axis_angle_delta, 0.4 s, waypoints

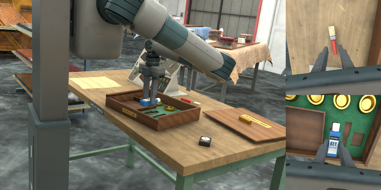R 347 61 87, 0 -1 -100, 28 -96 1, 34. L 679 213 88, 0 1 -100, -93 -38 0, 35. Base. Camera -323 -1192 526, 43 86 -28, 90 -43 9

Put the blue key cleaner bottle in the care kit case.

right position: -0.1 0.0 -3.6; rotation: 0.94 -0.22 -0.27 0.2; gripper: 3.1
left position: 0.0 0.0 0.0; rotation: 1.00 0.05 0.00 0.1
base: 0.0 0.0 0.0
